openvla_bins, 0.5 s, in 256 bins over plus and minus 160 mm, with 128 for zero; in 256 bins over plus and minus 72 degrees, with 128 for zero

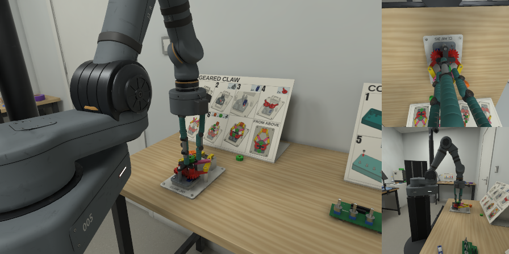R -2 86 694, 4 94 34, -100 6 -6, 34. Base. Camera 399, -4 -94 -34

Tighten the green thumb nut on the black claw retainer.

128 127 128 124 33 94 68 128 128 128
